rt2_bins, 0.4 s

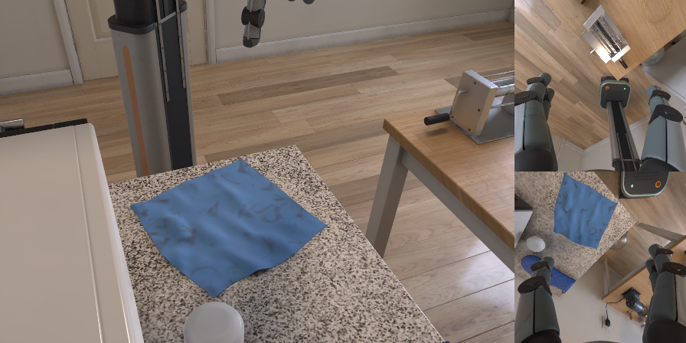R 392 -431 290, 0 0 -100, 0 100 0, 126, tips 0 -75 146, 12 74 147, -12 74 147. L 656 236 292, 0 0 -100, 0 -100 0, 126, tips 0 75 145, 12 -74 147, -12 -74 147. Camera 580 -924 474, -31 72 -63, 91 41 2

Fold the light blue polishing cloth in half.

0 138 139 105 145 114 131 0 128 128 128 128 128 128 128 128 128 128 128 128 128 128 128 0 128 128 128 128 128 128 128 128 128
